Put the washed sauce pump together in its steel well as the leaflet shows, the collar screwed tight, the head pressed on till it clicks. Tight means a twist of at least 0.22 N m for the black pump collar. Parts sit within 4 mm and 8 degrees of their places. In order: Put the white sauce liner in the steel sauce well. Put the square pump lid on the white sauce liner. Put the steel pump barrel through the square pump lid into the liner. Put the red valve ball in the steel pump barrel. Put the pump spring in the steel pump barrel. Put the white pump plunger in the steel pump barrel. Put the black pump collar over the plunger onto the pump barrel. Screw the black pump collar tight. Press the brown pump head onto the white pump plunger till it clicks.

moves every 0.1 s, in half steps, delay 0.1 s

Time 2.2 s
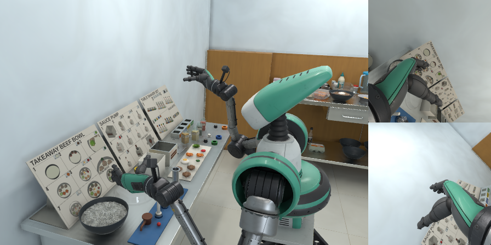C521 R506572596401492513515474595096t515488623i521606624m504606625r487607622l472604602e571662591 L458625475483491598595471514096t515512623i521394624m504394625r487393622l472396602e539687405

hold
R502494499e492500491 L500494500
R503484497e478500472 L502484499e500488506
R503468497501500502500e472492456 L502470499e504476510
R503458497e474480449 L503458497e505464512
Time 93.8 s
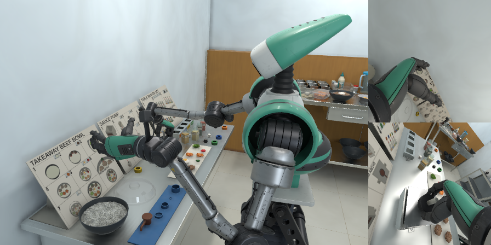C521 R475669627498600502571500571046t516513624i524575625m507575625r490543556l478542551e538615577 L450585454467490594591471530096t515512623i521394624m504394625r487393622l472396602e543648407

R500502500500496500500t500514499i499492499m500493499
R499502498500492500500t500505500i500497500m500498500
R500502500500480500500t500499500i500501500m500501500
R500502500499464498500t500499500i500501500
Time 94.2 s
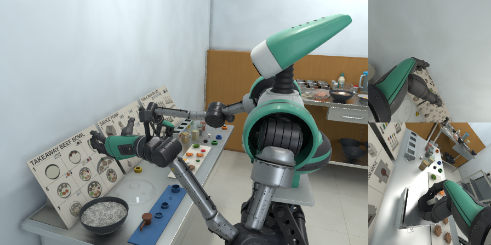C521 R475668627498600501566500575049t516513625i524576626m507576626r490543556l478542551e540617578 L450585454467490594591471530096t515512623i521394624m504394625r487393622l472396602e543648407

R500502503499434498500t500498500i500501500m500501500e571542542
R498502504500408500500t500498500i500502500m500502500
R498502501500394500500t500495500i500506500m500507500r500499501l500499501
R500498500500392500500t499495500i500507500m500509500r500497503
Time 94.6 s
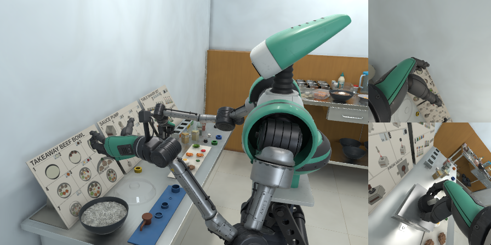C521 R475669627498600500523500597053t516510625i524578626m507578626r490543556l478542551e552624585 L450585454467490594591471529096t515512623i521394624m504394625r487393622l472396602e543648406

R500498500500392500500t499498500m500506500r500498506l500499504e600492556
R500498500498392501500t499501500r500499504l501499504
R497498500498392501500r500500503l501499506
R497498500498392501500r500500502
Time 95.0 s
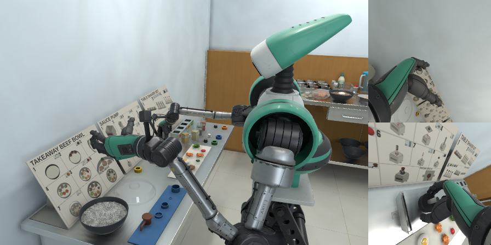C521 R475669626499600499440500580062t515508625i524584626m507585626r490540561l479540556e575622598 L450585454467490594591471529096t515512623i521394624m504394625r487393622l472396602e543647407

R498496501498396501500r500500502l500499504
R497496503498402501500r500500502l500500502e520464525
R497496503500406503500r500500502
R498496504498408501500r500500502
